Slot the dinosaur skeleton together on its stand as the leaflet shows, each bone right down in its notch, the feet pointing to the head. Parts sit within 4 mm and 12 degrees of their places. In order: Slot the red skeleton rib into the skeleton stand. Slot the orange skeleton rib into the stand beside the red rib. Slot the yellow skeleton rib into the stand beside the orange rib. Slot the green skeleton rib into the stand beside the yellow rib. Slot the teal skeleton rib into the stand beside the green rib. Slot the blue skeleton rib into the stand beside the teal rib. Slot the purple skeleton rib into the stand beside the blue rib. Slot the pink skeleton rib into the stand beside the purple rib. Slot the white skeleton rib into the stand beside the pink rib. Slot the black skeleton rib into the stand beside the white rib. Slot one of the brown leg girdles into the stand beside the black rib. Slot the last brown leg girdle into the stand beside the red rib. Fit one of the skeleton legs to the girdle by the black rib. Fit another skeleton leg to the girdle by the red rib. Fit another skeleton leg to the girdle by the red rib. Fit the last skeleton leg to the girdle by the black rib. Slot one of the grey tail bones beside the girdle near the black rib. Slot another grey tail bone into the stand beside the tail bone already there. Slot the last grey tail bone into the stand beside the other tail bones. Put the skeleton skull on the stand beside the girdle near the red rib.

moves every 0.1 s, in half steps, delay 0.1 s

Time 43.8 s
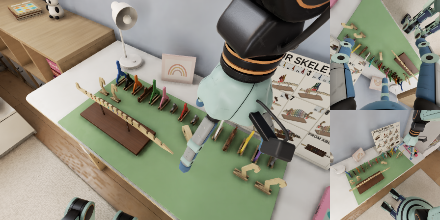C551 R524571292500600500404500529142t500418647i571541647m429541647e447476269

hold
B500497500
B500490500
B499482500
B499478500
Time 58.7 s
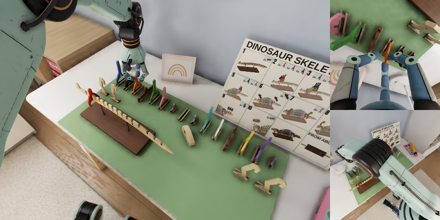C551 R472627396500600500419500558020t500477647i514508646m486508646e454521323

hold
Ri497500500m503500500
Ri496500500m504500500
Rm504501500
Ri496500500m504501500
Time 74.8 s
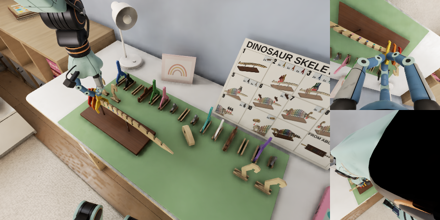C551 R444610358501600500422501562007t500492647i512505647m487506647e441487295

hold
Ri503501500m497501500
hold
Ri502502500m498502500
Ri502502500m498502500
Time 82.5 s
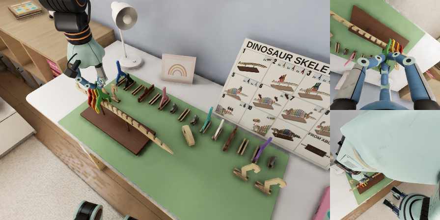C551 R449598355500600501419500558007t500492647i512506647m488506647e442481287

hold
hold
R497506500500498500500
R497512500501496498500
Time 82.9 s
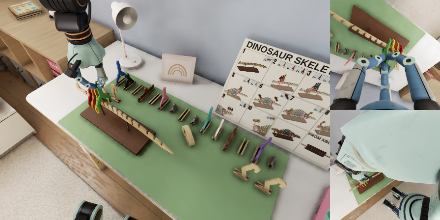C551 R449598355500600501419500558007t500492647i512506647m488506647e442481287

R497518500
R500522500
R501522498
R501520498
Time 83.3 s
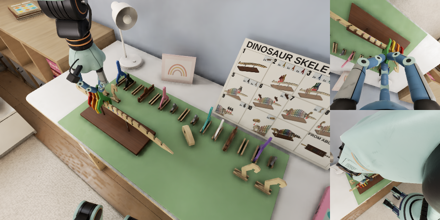C551 R449603355501600501418500557007t500492647i512506647m488506647e442483289

R500520500
R500518500
R500512500
R500508500
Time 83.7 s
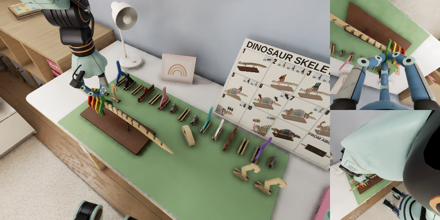C551 R449607355501600501418500557007t500492647i512506647m488506647e442484291

hold
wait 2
Ri498500499m502500499
Ri499500500m501500500
Rt500498500i502501500m498501500
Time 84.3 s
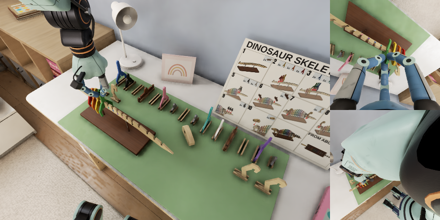C551 R449607355501600501418500557007t500492647i512506647m487506647e442484291

Rt500495500i504502500m496502500
Rt500487500i509506499m491506499
Rt500485500i510507500m490507500
Ri505504500m495504500
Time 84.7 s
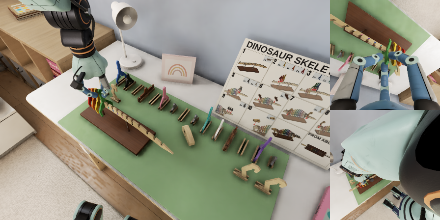C551 R449607355501600501418500557022t500483647i518509647m482509647e442484292

hold
hold
hold
R500490500
R500474500
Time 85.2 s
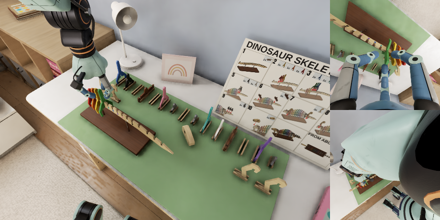C551 R449607355501600501418500557034t500475647i522512647m478512647e442484292

R514458498
R538448496
R564460495
R586488495
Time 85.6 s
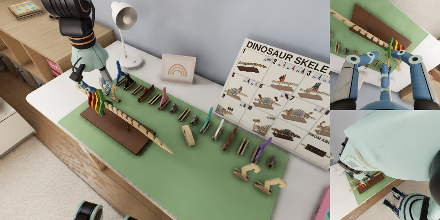C551 R453599354501600501418500557034t500475647i522512647m478512647e442482287

R598510493
R603518492
R603518490498502499500
R602518487
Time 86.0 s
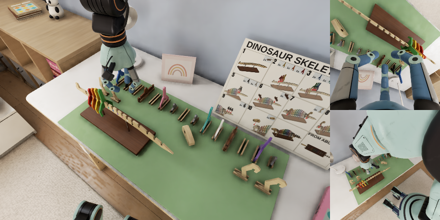C551 R471599353500600501418499557034t500475647i522512647m478512647e449483288

R604518488
R603516490
R603518492
R600518493
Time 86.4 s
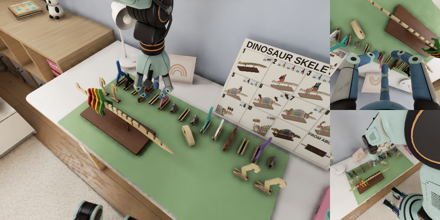C551 R496603350500600501418500557034t500475647i522512647m478512647e458488292

R602518494500500500500
R604518495
R602518494
R603518492500502497500
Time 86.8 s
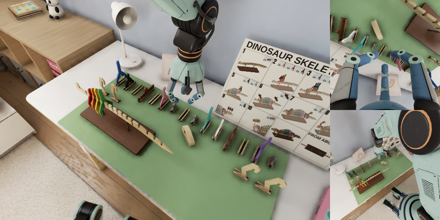C551 R519607349499600500418499558034t500475647i522512647m478512647e470496295

R592518494
R575520494
R549518494
R524516498
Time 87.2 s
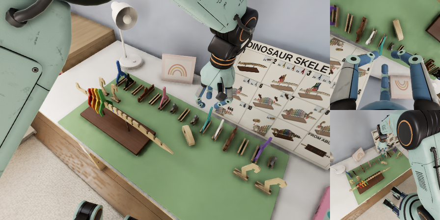C551 R537610347499600500419499558034t500475647i522512647m478512647e482506297

R507512500
hold
R498502499500500500500
R498500499
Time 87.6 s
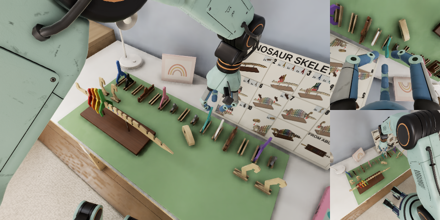C551 R542613347500600500419500558034t500475647i522512647m478512647e484508298

hold
hold
hold
R502514501t500503499i496498499m505498498
R503526502t500507498i492496497m509496497
